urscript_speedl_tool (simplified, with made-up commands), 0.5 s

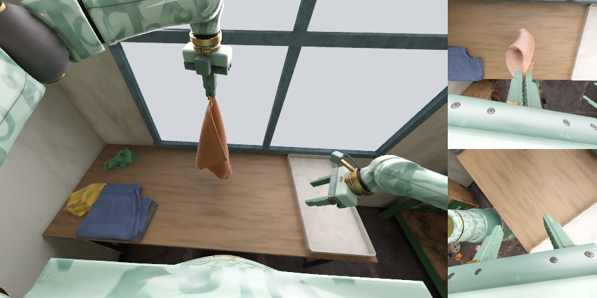R 287 502 237, -46 87 20, 50 7 86, 70. L -38 264 439, 1 100 8, 96 1 -28, 4. Base. Head 3 50. Camera 1652, 0 77 64, 100 0 0

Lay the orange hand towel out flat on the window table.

right: speedl(in_tool([0.153, -0.026, 0.129, -0.08, 0.51, -0.02]), a=5)
right: rq_move(93)
left: speedl(in_tool([0.000, 0.000, 0.000, 0.00, 0.00, 0.00]), a=5)
left: rq_move(255)
set_base([0.000, 0.000, 0.000])
set_head([0.00, 0.00])
